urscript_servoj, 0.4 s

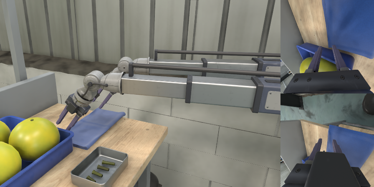R joints -18 190 203 -5 -54 108, 945 97 961, 58 11 -81, -81 1 -58, 36. L joints 11 174 191 1 -54 80, 939 342 961, 58 10 -81, -81 1 -58, 36. Torso joints 665. Camera 349 963 1402, 37 -86 -35, -92 -40 1
servoj([-0.3083, 0.190, 0.203, -0.0912, -0.9471, 1.8834]) # right
rq_move(139) # right
servoj([0.1934, 0.174, 0.191, 0.0123, -0.9397, 1.3984]) # left
rq_move(142) # left
set_torso([0.665])

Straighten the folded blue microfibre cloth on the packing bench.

servoj([-0.3096, 0.188, 0.200, -0.1010, -0.9086, 1.8891]) # right
servoj([0.1918, 0.171, 0.187, 0.0085, -0.8973, 1.3998]) # left
